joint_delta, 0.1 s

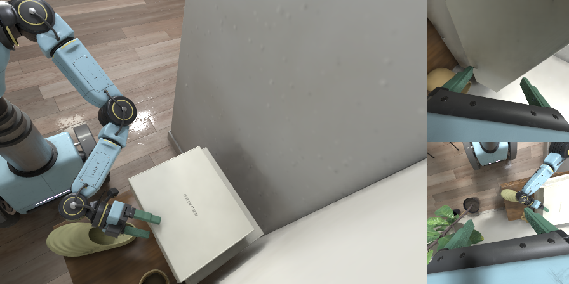R joints 130 4 -87 55 -58 115 -120, 422 -16 1169, 0 0 -100, 0 100 0, 110. L joints 54 23 -71 77 -19 -95 18, 625 281 771, 66 72 -23, 0 31 95, 104. Torso joints 130. Camera 766 220 1531, -33 43 -84, 54 82 20

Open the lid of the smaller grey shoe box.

L497511503501502512501500
